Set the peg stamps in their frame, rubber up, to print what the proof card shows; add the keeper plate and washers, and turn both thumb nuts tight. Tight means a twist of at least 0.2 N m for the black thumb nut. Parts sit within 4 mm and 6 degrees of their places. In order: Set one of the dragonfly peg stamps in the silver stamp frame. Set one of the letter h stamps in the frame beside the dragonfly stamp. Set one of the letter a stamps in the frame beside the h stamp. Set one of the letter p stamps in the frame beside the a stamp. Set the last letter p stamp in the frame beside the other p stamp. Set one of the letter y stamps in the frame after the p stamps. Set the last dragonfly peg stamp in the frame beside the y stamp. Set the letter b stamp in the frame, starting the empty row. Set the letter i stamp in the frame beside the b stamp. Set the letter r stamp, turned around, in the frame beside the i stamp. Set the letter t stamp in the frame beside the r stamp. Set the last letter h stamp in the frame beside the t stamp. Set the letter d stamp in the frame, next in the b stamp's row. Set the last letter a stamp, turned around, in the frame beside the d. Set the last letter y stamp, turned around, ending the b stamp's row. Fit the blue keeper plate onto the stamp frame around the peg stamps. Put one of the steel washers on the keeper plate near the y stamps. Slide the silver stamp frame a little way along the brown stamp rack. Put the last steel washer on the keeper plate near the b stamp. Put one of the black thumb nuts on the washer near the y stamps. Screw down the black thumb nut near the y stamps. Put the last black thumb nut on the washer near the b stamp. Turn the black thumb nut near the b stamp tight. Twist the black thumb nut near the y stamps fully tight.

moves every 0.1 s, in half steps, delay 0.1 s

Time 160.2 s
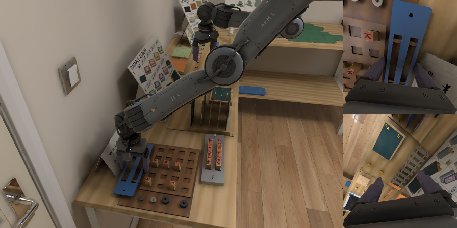C536 R538633558501600498417500445094e624588538 L461681423500600499402500521080e530572409

hold
L500500500500500500460
L500500500500500500490
L500500500500500500490
L500500500500500500490
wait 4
L498492501
L498484501
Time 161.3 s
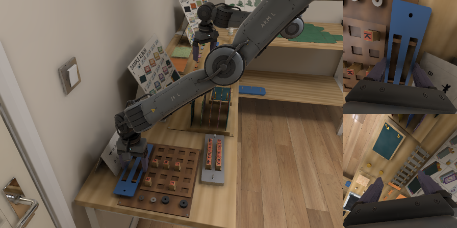C536 R538633558501600498417500445094e624588538 L461681423500600499402500521069e530572409

L500476500
L502470499
L502466499
L503464501e525514492
L510464504
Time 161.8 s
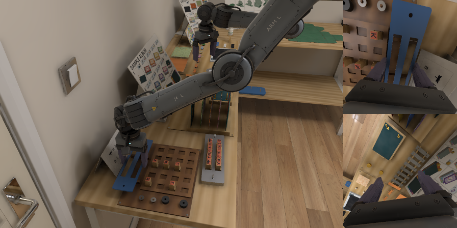C536 R538633558501600498417500445094e624588538 L461673424499600499402500521069e534574405

L525468507
L542480507
L557492507500498500500
L569500511
L572500512
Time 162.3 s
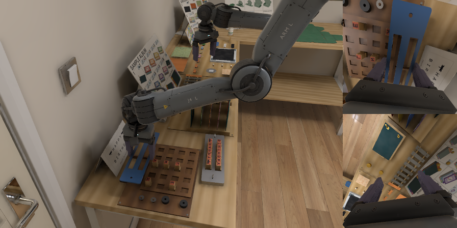C536 R538633558501600498417500445094e624588538 L470666425499600499402499521069e547581403

L572500512500498500500
L574500513
L577502514
L577502514499498498500
L576502513
